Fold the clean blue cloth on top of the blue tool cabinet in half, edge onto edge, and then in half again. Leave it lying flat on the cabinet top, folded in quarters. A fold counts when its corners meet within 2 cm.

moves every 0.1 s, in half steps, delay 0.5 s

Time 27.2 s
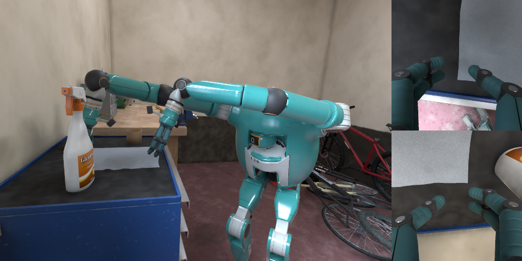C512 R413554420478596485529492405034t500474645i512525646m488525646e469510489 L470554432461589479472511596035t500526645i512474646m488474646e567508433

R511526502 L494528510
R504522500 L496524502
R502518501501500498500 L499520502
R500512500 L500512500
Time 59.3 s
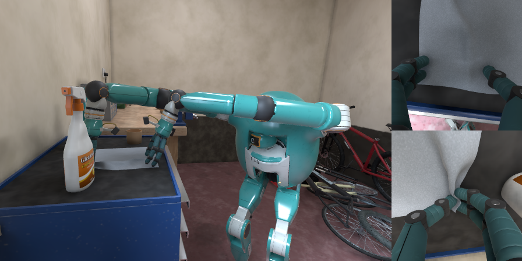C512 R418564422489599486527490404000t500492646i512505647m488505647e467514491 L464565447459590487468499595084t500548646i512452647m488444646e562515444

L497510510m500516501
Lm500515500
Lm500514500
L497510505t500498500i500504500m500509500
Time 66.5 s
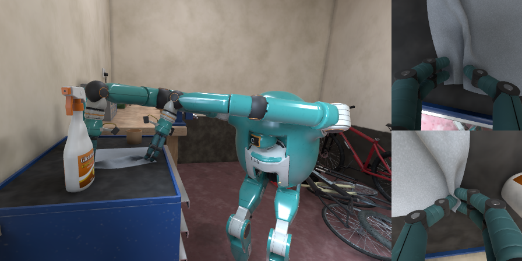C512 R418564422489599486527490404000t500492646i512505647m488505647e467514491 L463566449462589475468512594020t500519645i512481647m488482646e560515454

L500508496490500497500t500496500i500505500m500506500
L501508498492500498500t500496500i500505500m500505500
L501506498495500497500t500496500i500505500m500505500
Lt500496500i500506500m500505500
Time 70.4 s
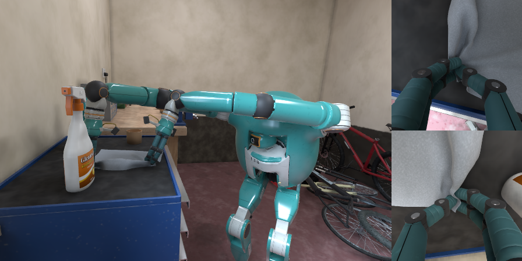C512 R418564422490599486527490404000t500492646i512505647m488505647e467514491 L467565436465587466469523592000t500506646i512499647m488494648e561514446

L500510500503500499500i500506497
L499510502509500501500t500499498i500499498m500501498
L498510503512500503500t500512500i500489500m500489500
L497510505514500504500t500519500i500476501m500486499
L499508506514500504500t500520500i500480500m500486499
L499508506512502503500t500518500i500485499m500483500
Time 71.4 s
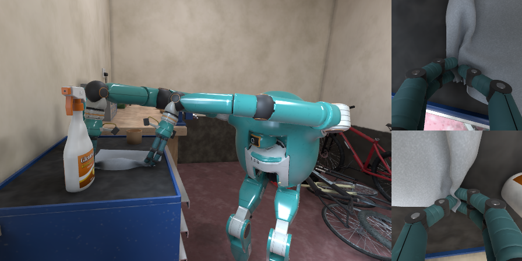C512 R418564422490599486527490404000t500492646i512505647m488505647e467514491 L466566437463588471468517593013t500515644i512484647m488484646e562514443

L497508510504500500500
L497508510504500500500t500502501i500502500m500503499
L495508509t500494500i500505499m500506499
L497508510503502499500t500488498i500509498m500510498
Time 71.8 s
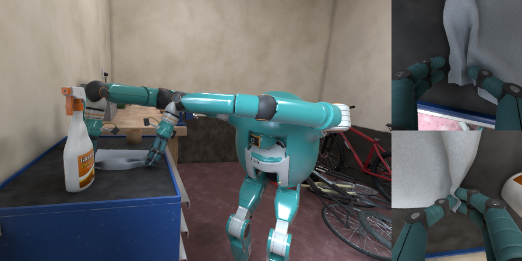C512 R418564422489599486527490404000t500492646i512505647m488505647e467514491 L466565438461589477468511594037t500528644i512474646m488473647e563514441

L498508508t500488498i500509498m500511498
Lt500502501i500495501m500499500
Lm500496501
Lm500494502
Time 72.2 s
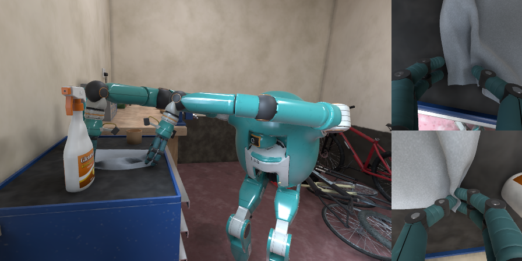C512 R418564422489599486527490404000t500492646i512505647m488505647e467514491 L465565439461589478468509594039t500530645i512475646m488473647e562515442

Lt500504501m500495502
Lt500504501m500495502
Lt500504501m500494502
L498508499
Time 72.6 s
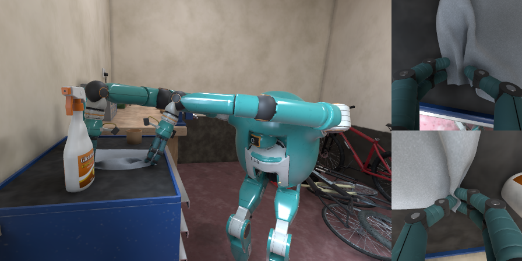C512 R418564422490599486527490404000t500492646i512505647m488505647e467514491 L465566440461589479468508594027t500522644i512479646m488478645e562515442

Lt500504501m500494502
L498502499502500501500m500493502
L498488499504500500500
L498474499506500501500t500502501
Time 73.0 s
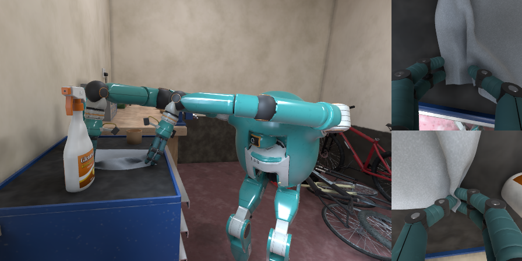C512 R418564422489599486527490404000t500492646i512505647m488505647e467514491 L465565440461589479468508594034t500526645i512474646m488476646e562515442

L499468502t500499500m500501499
L500474500502500501500t500498500m500504499
hold
hold
L498500499
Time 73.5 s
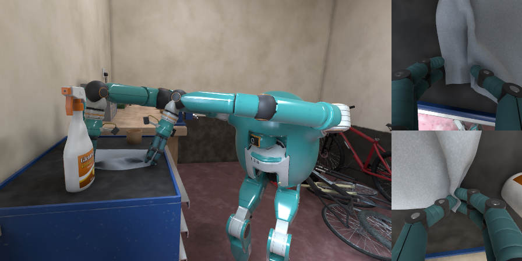C512 R418564422490599486527490404000t500492646i512505647m488505647e467514491 L465563440460590481468506595041t500529646i512474646m488470648e563513442

hold
hold
L495506509t500506500i500493501m500494500
L491510518497500498500
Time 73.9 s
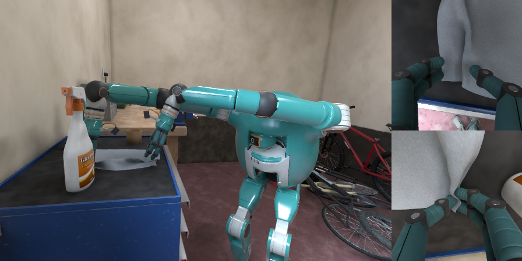C512 R418564422490599486527490404000t500492646i512505647m488505647e467514491 L465559440460590482468505595037t500528646i512474646m488473647e563511442

L489514522i500494500
L491516518496500500500
L495520509
L496522502
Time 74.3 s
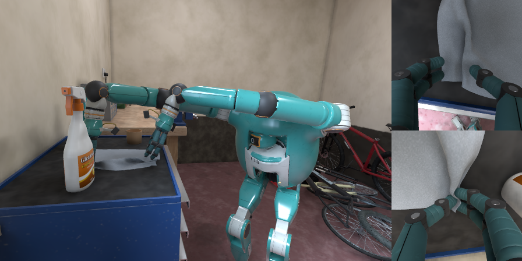C512 R418564422490599486527490404000t500492646i512505647m488505647e467514491 L464560442460590482468505595043t500530646i512471647m488471647e562512443

L498522499
L498520499
L498512499
Lt500501500
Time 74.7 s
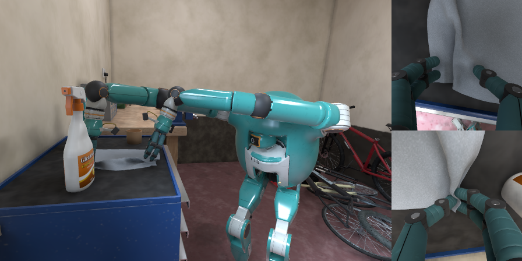C512 R418564422490599486527490404000t500492646i512505647m488505647e467514491 L463563445460589479468508595049t500533646i512467647m488468647e561514448

Lt500502500
hold
Lt500506500i500497500m500495500
Lt500516500i500488500m500485500
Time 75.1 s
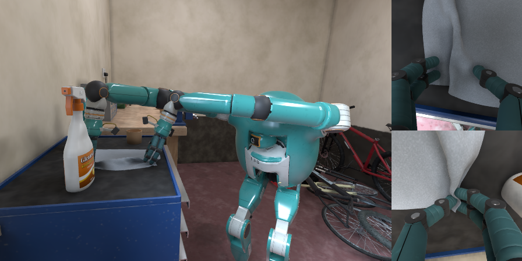C512 R418564422489599486527490404000t500492646i512505647m488505647e467514491 L463565445460589480468507595049t500533645i512467647m488468647e561515448

L498510499t500527499i500480500m500473499
L497510501501500498500t500538497i500475500m500469498
Lt500540495i500480500m500479499
Li500486499m500490500
L498508503500500500500t500514496
Lt500503499
Lt500498501
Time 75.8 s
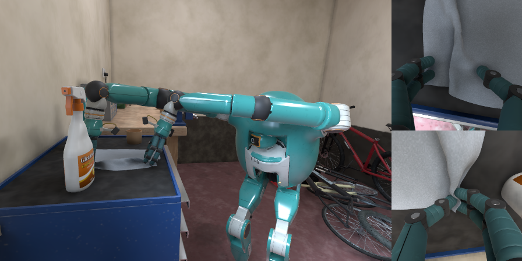C512 R418564422489599486527490404000t500492646i512505647m488505647e467514491 L463565444460589480468507594081t500548645i512452647m488449647e561515448

Lt500495502m500501500
L498504499t500493503
L498504499501500498500t500488505i500503501m500503501
Lt500484506i500506501m500505501
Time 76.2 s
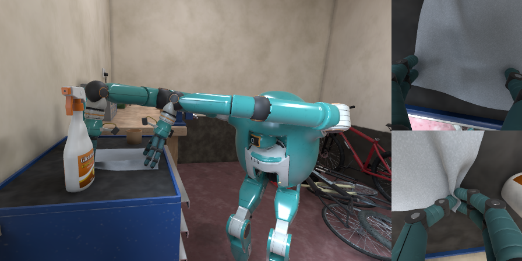C512 R418564422490599486527490404000t500492646i512505647m488505647e467514491 L463566445460589481468506594126t500582640i512435647m488433646e560516448

L498504499t500484506m500506502
L499506497498500499500
L499508497498500499500t500490503
L499508495498500499500t500493502m500501500
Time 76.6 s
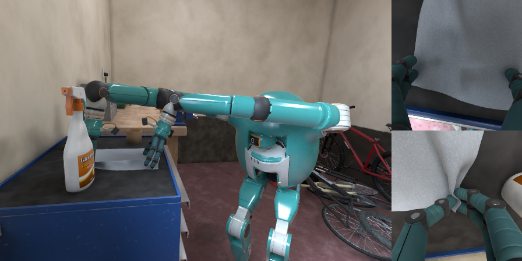C512 R418564422490599486527490404000t500492646i512505647m488505647e467514491 L462566445460590481468505594126t500579641i512434646m488433646e560516449

Li500499500
L498510496t500496501m500500499
Lt500496500
hold
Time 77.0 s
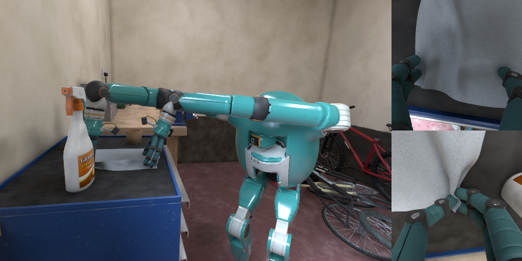C512 R418564422489598486527490404000t500492646i512505647m488505647e467514491 L462566445459590483468504595114t500570645i512440647m488438648e560516449

L498508499
L497508498
Li500500499
hold
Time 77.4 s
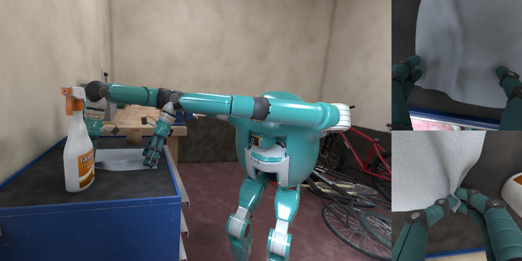C512 R418564422489598486527490404000t500492646i512505647m488505647e467514491 L462566445459590483468504595113t500569646i512439647m488438647e560516450

L499508497498500499500
hold
hold
L498496499
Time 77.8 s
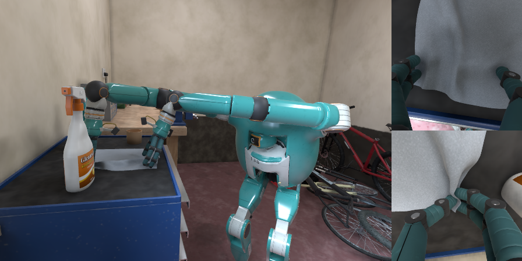C512 R418564422489599486527490404000t500492646i512505647m488505647e467514491 L461566445459590483468504595113t500568645i512439647m488438647e560517452

L498484499
L500476500
L500478500t500502500i500495500m500496500
L500488500
